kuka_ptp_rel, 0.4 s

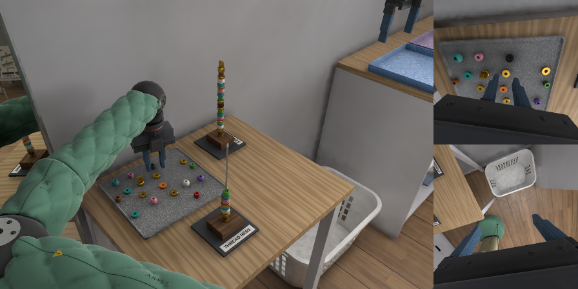R joints -9 122 27 113 -55 90 -146, 594 -441 363, 0 0 -100, 0 -100 0, 110. L joints 96 40 -97 95 94 -86 42, 836 184 51, -1 0 -100, -21 -98 0, 29. Torso joints 487. Base. Camera 106 528 712, 64 -49 -60, -60 -80 1

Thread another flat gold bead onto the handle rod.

R: PTP_REL {A1 0.10, A2 0.17, A3 0.16, A4 -0.29, A5 0.26, A6 0.28, A7 -0.13}
L: PTP_REL {A1 -0.38, A2 -0.21, A3 -1.68, A4 -0.20, A5 -0.38, A6 1.77, A7 -0.09}
L: GRIP(31.9)
SET_torso({t1 -4.1})
